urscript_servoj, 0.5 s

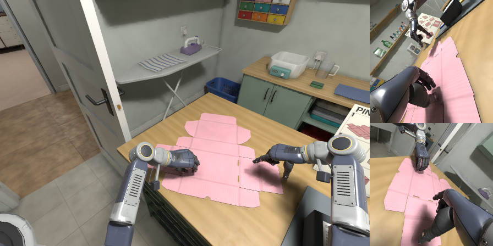R joints 24 43 -15 67 55 -96 -68, 565 -195 935, 4 14 -99, 35 93 14, 69, tips 15 -10 123, 15 104 124, 6 44 74, -10 40 66, -21 39 59. L joints 6 18 1 85 49 -78 -81, 529 103 874, 32 -18 -93, -29 91 -28, 13, tips 15 -33 124, 21 -60 126, 4 -61 125, -12 -61 122, -28 -63 109. Torso joints 619. Base. Head 14 40. Camera 117 20 1489, 74 19 -65, 24 -97 0
servoj([0.4146, 0.7570, -0.2576, 1.1746, 0.9635, -1.6781, -1.1942]) # right
rq_move(71) # right
set_thumb([0.015, -0.010, 0.123]) # right
set_index([0.015, 0.104, 0.124]) # right
set_middle([0.006, 0.044, 0.074]) # right
set_ring([-0.010, 0.040, 0.066]) # right
set_little([-0.021, 0.039, 0.059]) # right
servoj([0.0969, 0.3225, 0.0197, 1.4907, 0.8534, -1.3665, -1.4105]) # left
rq_move(221) # left
set_thumb([0.015, -0.033, 0.124]) # left
set_index([0.021, -0.060, 0.126]) # left
set_middle([0.004, -0.061, 0.125]) # left
set_ring([-0.012, -0.061, 0.122]) # left
set_little([-0.028, -0.063, 0.109]) # left
set_torso([0.619])
set_base([0.000, 0.000, 0.0000])
set_head([0.2444, 0.7018])

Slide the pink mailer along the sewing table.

servoj([0.4176, 0.7867, -0.2571, 1.1255, 0.9799, -1.6930, -1.2424]) # right
rq_move(64) # right
set_thumb([0.015, -0.012, 0.123]) # right
set_index([0.015, 0.106, 0.124]) # right
set_ring([-0.010, 0.040, 0.067]) # right
servoj([0.0977, 0.3127, 0.0206, 1.4907, 0.8571, -1.3620, -1.4201]) # left
set_thumb([0.016, -0.033, 0.124]) # left
set_middle([0.003, -0.061, 0.125]) # left
set_little([-0.028, -0.063, 0.110]) # left
